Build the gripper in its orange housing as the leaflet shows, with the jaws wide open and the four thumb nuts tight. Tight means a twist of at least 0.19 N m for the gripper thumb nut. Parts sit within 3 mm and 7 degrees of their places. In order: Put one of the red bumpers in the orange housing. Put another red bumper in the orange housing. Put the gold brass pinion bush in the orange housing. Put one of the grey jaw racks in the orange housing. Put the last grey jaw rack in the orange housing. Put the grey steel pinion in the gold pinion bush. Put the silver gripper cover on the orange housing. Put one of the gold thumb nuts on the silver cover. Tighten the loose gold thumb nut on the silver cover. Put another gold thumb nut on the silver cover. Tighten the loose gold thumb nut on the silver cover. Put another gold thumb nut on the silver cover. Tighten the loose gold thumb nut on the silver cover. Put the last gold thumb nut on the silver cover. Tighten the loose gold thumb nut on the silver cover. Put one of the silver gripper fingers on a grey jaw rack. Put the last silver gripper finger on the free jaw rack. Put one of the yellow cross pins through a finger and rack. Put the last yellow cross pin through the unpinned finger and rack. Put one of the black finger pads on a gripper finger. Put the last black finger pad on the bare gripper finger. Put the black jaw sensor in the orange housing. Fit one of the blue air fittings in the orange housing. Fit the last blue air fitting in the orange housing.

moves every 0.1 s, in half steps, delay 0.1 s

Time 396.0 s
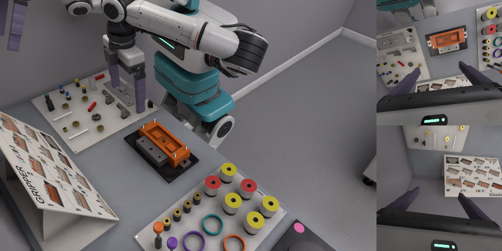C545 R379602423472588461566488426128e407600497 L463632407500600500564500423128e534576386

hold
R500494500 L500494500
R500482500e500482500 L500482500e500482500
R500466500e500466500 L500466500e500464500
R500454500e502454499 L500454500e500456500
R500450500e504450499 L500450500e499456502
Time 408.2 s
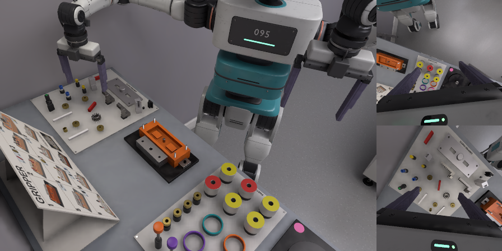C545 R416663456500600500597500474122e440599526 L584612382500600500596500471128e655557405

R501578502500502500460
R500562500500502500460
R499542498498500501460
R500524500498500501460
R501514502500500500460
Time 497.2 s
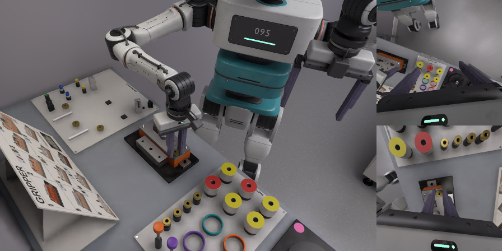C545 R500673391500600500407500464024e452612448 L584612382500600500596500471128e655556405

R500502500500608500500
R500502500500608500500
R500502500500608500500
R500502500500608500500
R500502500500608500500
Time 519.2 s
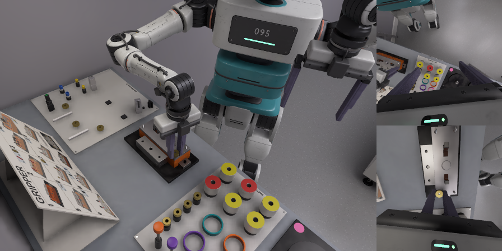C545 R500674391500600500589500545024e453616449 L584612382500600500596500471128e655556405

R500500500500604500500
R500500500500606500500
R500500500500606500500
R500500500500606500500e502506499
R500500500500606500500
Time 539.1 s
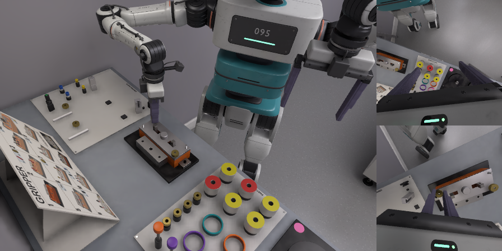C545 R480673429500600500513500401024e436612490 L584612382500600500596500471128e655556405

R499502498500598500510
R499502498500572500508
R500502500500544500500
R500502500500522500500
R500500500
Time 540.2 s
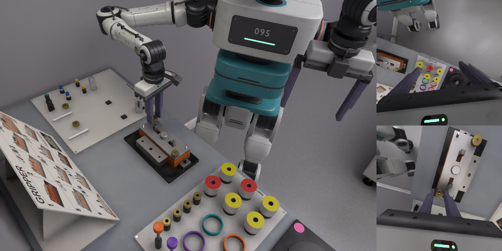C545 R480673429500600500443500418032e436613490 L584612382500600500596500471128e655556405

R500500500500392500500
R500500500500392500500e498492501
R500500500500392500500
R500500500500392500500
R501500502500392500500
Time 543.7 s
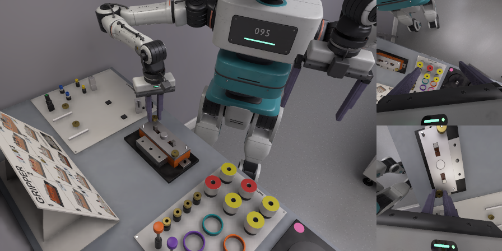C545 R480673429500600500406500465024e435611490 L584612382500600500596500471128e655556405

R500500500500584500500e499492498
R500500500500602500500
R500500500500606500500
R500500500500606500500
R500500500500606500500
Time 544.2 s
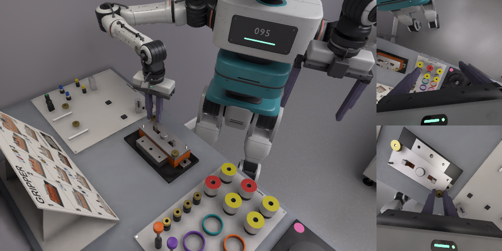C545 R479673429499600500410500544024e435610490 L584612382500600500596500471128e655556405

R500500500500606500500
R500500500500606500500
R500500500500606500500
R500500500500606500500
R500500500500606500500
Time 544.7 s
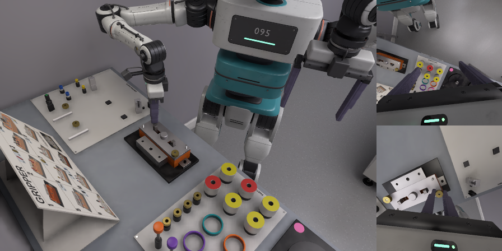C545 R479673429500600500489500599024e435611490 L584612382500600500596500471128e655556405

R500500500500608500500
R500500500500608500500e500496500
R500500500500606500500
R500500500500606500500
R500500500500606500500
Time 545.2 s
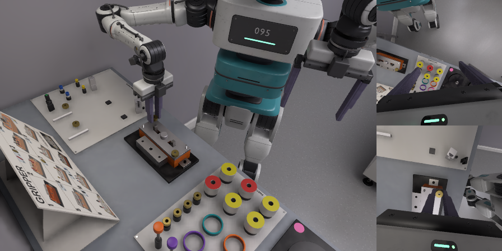C545 R479673430500600500578500563024e435611490 L584612382500600500596500471128e655556405

R499500498500606500500
R499500498500606500500
R499500498500606500500
R499500498500606500500e500498500
R499500498500606500500
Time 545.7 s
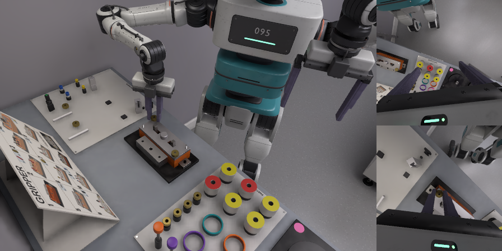C545 R480673430501600500595500468024e436612490 L584612382500600500596500471128e655556405

R499500498500606500500
R499500498500606500500
R499500498500608500500
R499500498500608500500
R499500498500606500500e499496498
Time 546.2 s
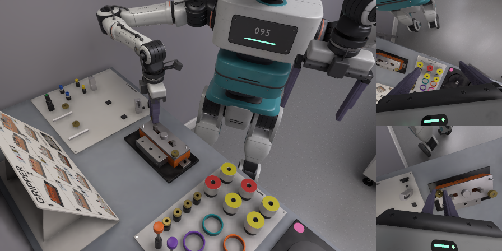C545 R480673429501600500524500403024e436613490 L584612382500600500596500471128e655556405

R499500498500606500500
R498500499500602500510
R498500499500574500508
R500500500500544500500
R500500500500522500500
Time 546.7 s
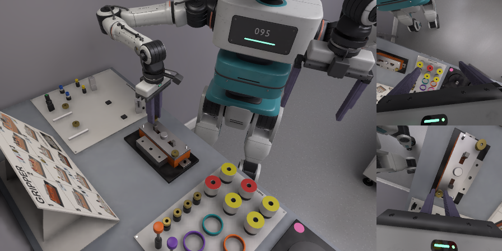C545 R479673429500600499444499417033e436613490 L584612382500600500596500471128e655556405

hold
hold
hold
hold
R500500500500454500500
R500500500500408500500
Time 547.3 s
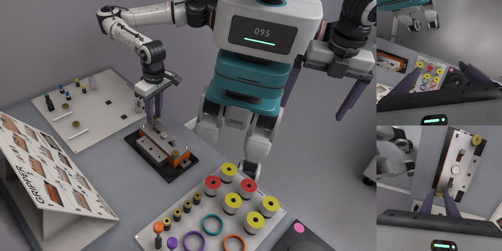C545 R480673429500600499442500418032e436613490 L584612382500600500596500471128e655556405

R500500500500392500500
R500500500500392500500
R500500500500392500500
R500500500500392500500e499492498
R501500502501392502500
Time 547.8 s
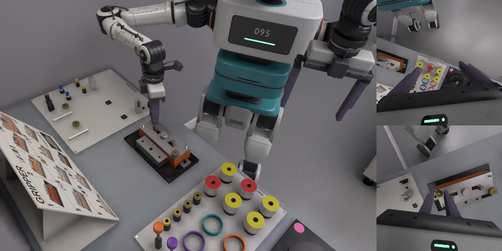C545 R480673429501600500538499408032e436613490 L584612382500600500596500471128e655556405

R498500501501392502500
R500500500500390500500
R500500500500390500500
R500500500500392500500
R500500500500392500500
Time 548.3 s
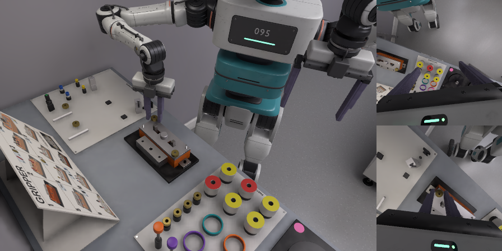C545 R480673429500600500599500485032e435612490 L584612382500600500596500471128e655556405

R498500501500392500500
R498500501500392500500e499490498
R500500500500392500500
R500500500498392501500
R500500500500392500500
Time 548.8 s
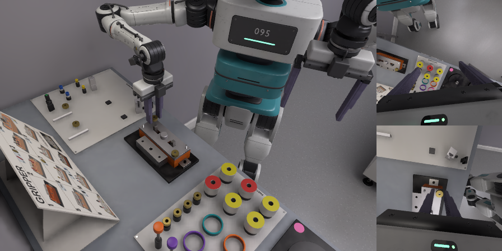C545 R479673429500600500565499576032e435611490 L584612382500600500596500471128e655556405

R500500500501392502500
R499500498498390501500
R500500500500390500500
R500500500500392500500
R499500498500392500500
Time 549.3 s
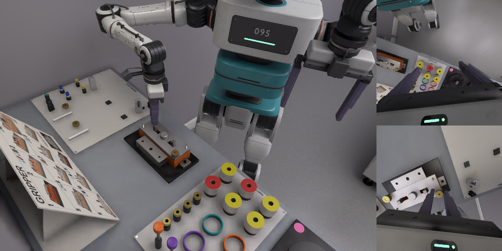C545 R479673429500600500468499595032e435611490 L584612382500600500596500471128e655556405

R500500500500392500500
R500500500500392500500e499494502
R500500500500392500500
R500500500500392500500
R502500499500392500500
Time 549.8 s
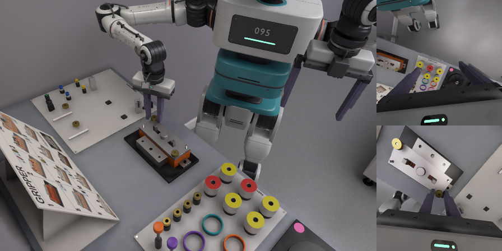C545 R479673429499600500403499522032e435610490 L584612382500600500596500471128e655556405

R500500500499398498500
R500500500499436498500
R500500500500478500500
hold
R500500500500500500469
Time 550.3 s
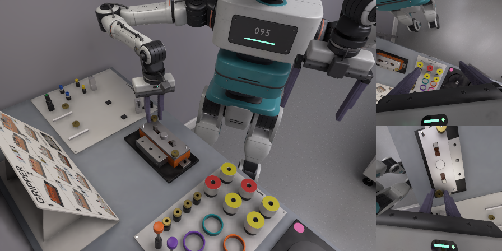C545 R480673429500600500407500464032e435610490 L584612382500600500596500471128e655556405

hold
hold
hold
hold
hold
R500500500500508500500
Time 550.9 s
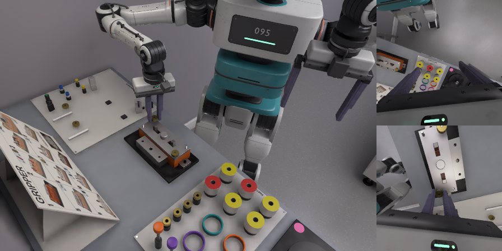C545 R480673429500600500407500464024e435610490 L584612382500600500596500471128e655556405

R500500500500546500500
R500500500500584500500
R500500500500602500500e499494498
R500500500500606500500
R500500500500606500500
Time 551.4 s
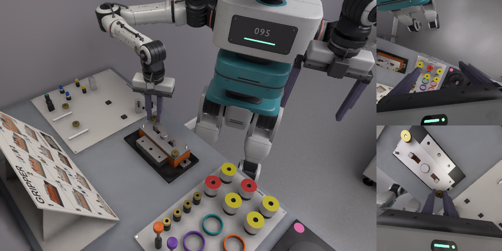C545 R480673429500600500403500526024e435610490 L584612382500600500596500471128e655556405

R500500500500606500500
R500500500500606500500
R500500500500606500500
R500500500500606500500
R500500500500606500500
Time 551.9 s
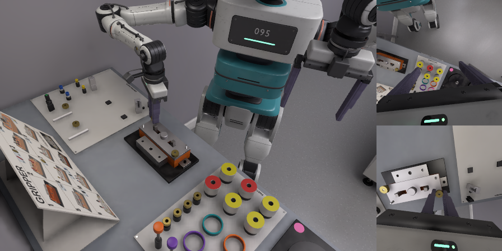C545 R479673429500600500469500595024e435611490 L584612382500600500596500471128e655556405

R500500500500606500500
R500500500500606500500
R500500500500606500500e501498498
R500500500500606500500
R500500500500608500500
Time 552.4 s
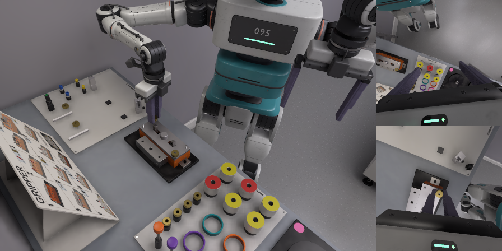C545 R479673429500600500563500577024e435612490 L584612382500600500596500471128e655556405

R500500500500608500500
R500500500500606500500
R500500500500606500500
R499500498500606500500e499496498
R499500498500606500500
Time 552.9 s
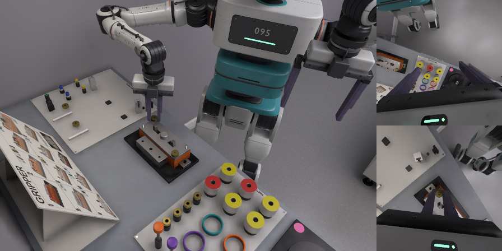C545 R480673430500600500599500488024e436612490 L584612382500600500596500471128e655556405

R499500498500606500500
R499500498500606500500
R499500498500606500500
R499500498500606500500
R499500498500606500500
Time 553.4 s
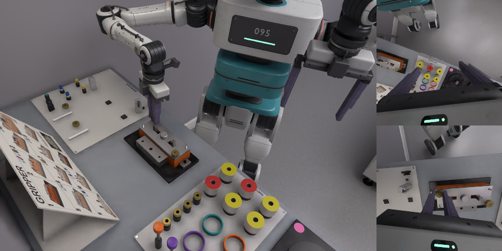C545 R480673429500600500543500410024e436612490 L584612382500600500596500471128e655556405

R499500498500606500500
R499500498500606500500e500498500
R499500498500602500510
R499500498500576500508
R499500498500546500500
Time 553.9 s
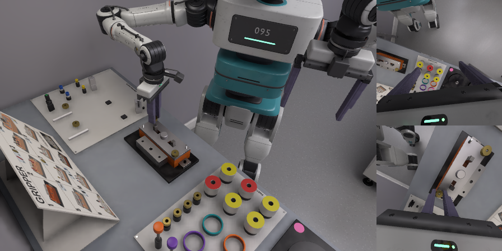C545 R480673429500600500451500413024e436613490 L584612382500600500596500471128e655556405

R500500500500520500500
R501500502500506500500
hold
hold
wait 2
R500500500500454500500
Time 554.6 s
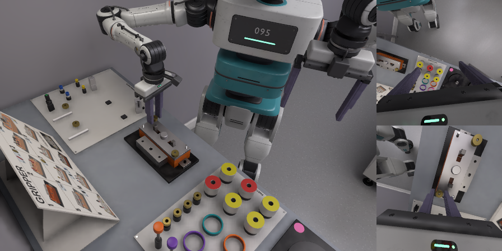C545 R480673429500600500439500421032e436613490 L584612382500600500596500471128e655556405

R500500500500408500500
R500500500500392500500
R500500500500392500500
R500500500500392500500e498494501
R500500500500392500500
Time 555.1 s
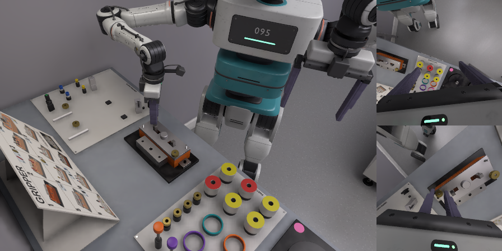C545 R480673429500600500509500400032e436613490 L584612382500600500596500471128e655556405

R500500500500392500500
R500500500500392500500
R500500500500392500500
R500500500500392500500
R500500500500392500500e499490496
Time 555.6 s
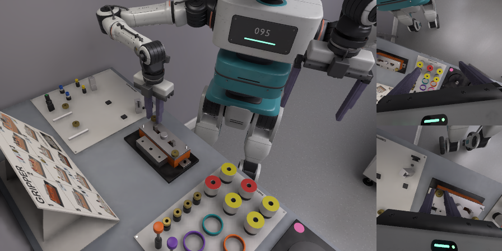C545 R480673429501600500590499456032e436612490 L584612382500600500596500471128e655556405

R498500501500392500500
R498500501499392502500
R500500500498390501500
R500500500500390500500
R498500501500392500500
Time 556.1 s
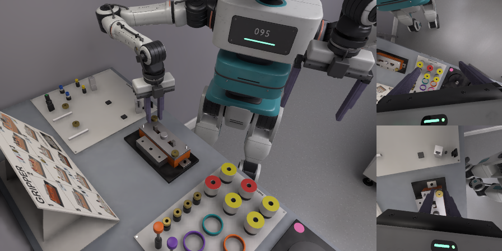C545 R480673429500600500584500554032e435611490 L584612382500600500596500471128e655556405

R500500500500392500500
R500500500500392500500
R500500500500392500500
R500500500500392500500
R500500500498392501500e500490500
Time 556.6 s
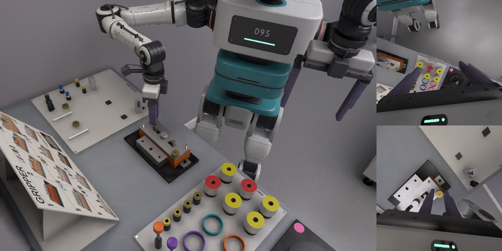C545 R479673429500600500498500600032e435611490 L584612382500600500596500471128e655556405

R500500500498392501500
R500500500500392500500
R500500500500392500500
R499500498500392500500
R499500498500392500500
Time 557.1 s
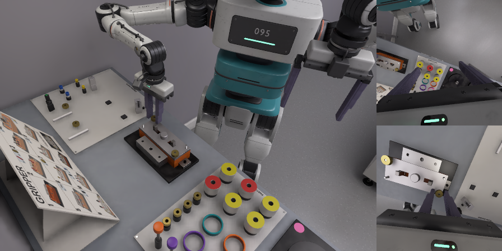C545 R479673429500600500414500551032e435610490 L584612382500600500596500471128e655556405

R502500499500392500500
R502500499500398500500
R500500500500436500500
R500500500500478500500
hold
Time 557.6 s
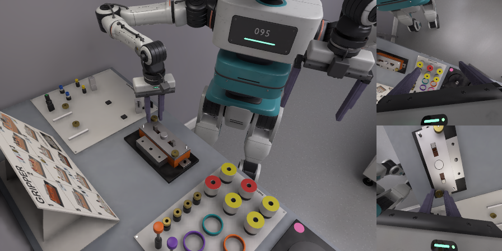C545 R480673429500600500406500466032e435611490 L584612382500600500596500471128e655556405

R500500500500500500469
hold
hold
hold
hold
hold
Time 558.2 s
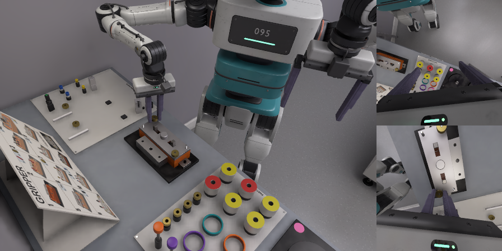C545 R480673429500600500407500464024e435611490 L584612382500600500596500471128e655556405

R498500501500508500500
R498500501500546500500
R498500501500584500500
R498500501500602500500e500496500
R500500500500606500500
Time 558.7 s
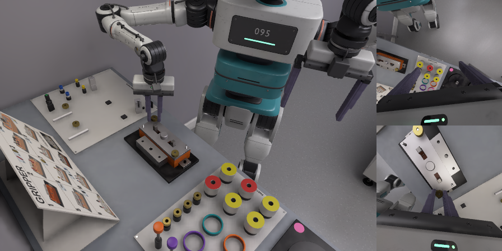C545 R480673429500600500400500506024e435611490 L584612382500600500596500471128e655556405

R500500500500606500500
R500500500500606500500
R500500500500606500500
R500500500500606500500
R500500500500606500500
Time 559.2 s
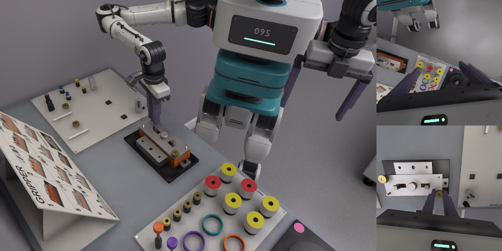C545 R479673429500600500451500587024e435611490 L584612382500600500596500471128e655556405

R500500500500606500500e500496500
R500500500500606500500
R500500500500606500500
R500500500500608500500
R502500499500608500500
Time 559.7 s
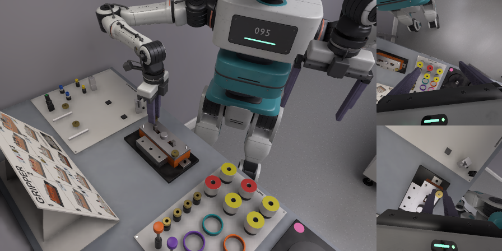C545 R479673430500600500547500588024e435611490 L584612382500600500596500471128e655556405

R501500498500606500500
R501500498500606500500
R499500498500606500500
R499500498500606500500e499494498
R499500498500606500500
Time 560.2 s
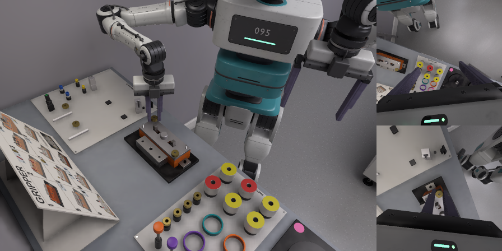C545 R480674430500600500600500507024e436612490 L584612382500600500596500471128e655556405

R499500498500606500500
R499500498500606500500
R499500498500606500500
R499500498500606500500
R499500498500606500500
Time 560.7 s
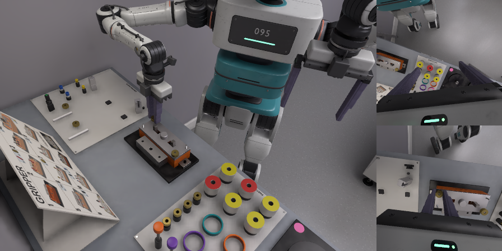C545 R480674430500600500560500420024e435612490 L584612382500600500596500471128e655556405

R499500498500608500500
R498500499500608500500
R498500499500606500500
R498500499500600500510e500496500
R498500499500576500508
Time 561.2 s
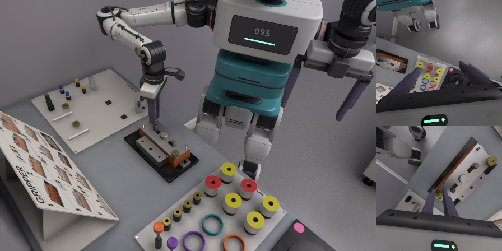C545 R480674429500600500466500406024e436613490 L584612382500600500596500471128e655556405

R498500501500546500500
R498500501500520500500
R500500500500506500500
hold
hold
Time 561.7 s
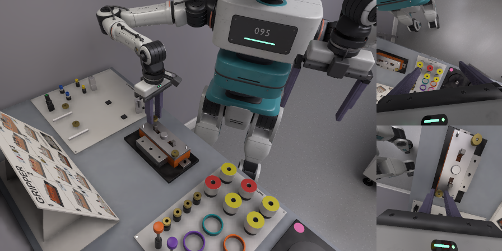C545 R480674429500600499439500421032e436613490 L584612382500600500596500471128e655556405

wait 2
R500500500500454500500
R500500500500408500500
R500500500500392500500
R500500500500392500500
R498500501500392500500
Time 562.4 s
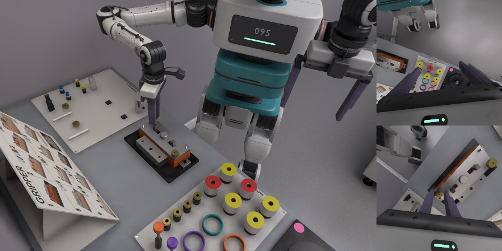C545 R480674429500600499488499401032e436613490 L584612382500600500596500471128e655556405

R498500501500392500500
R501500502500392500500e499492498
R501500502500392500500
R500500500501392502500
R500500500501392502500
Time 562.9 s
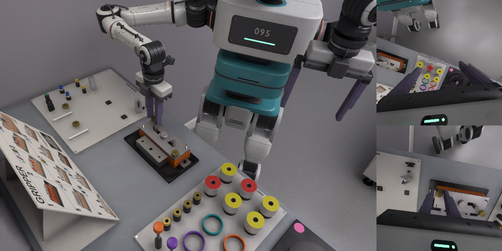C545 R480674429501600500579499438032e435612491 L584612382500600500596500471128e655556405

R500500500500390500500
R500500500500390500500
R500500500500392500500
R500500500500392500500
R500500500500392500500e499492498
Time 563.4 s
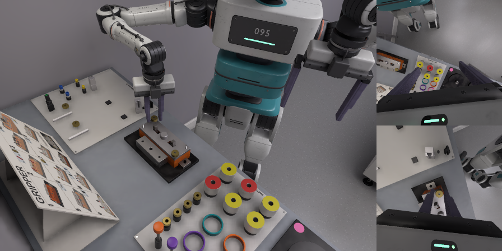C545 R480674429500600500594500535032e436612490 L584612382500600500596500471128e655556405

R498500501500392500500
R498500499500392500500
R499500498500392500500
R499500498498392501500
R500500500498392501500
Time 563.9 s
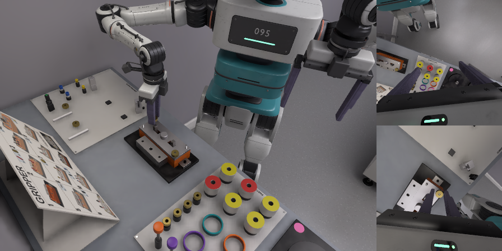C545 R479674429500600501519499598032e435611490 L584612382500600500596500471128e655556405

R500500500500390500500
R500500500500390500500
R502500499500392500500
R500500500500392500500e499490498
R500500500500392500500
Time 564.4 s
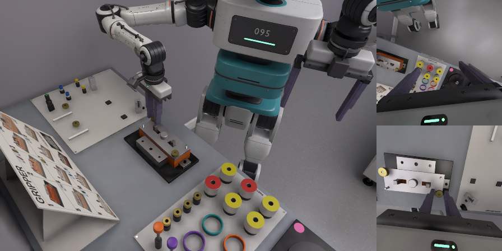C545 R479674429500600500426500567032e435611490 L584612382500600500596500471128e655556405

R500500500500392500500
R500500500500392500500
R500500500500398500500
R500500500500436500500
hold
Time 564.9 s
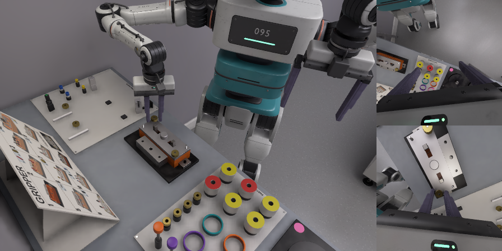C545 R479674429500600500404500473032e435610490 L584612382500600500596500471128e655556405

hold
R500500500499500498492
hold
R500500500500500500492
hold
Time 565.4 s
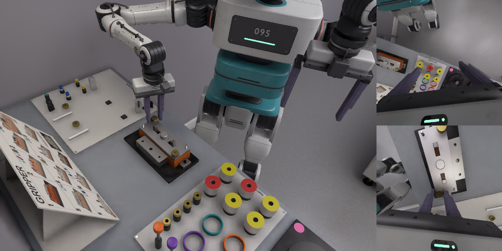C545 R480674429500600500407500464032e435610490 L584612382500600500596500471128e655556405

hold
R500500500500502500492
hold
R500500500500500500492
hold
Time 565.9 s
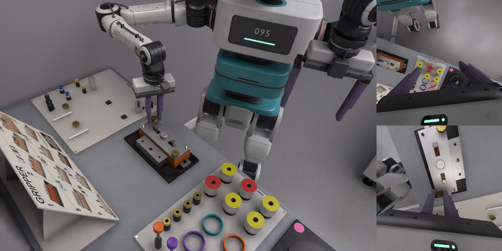C545 R480674429500600500406500465025e435610490 L584612382500600500596500471128e655556405

hold
R500500500500508500500
R500500500500546500500
R500500500500586500500
R500500500500604500500
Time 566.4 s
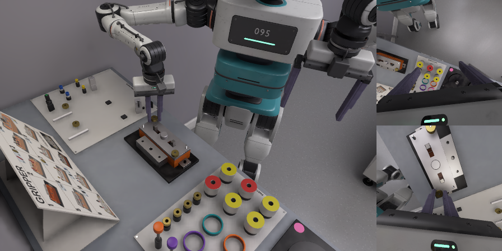C545 R480674429500600500401500487024e435610490 L584612382500600500596500471128e655556405

R500500500501608502500
R500500500501610502500
R500500500500610500500e499496502
R500500500500608500500
R500500500500608500500
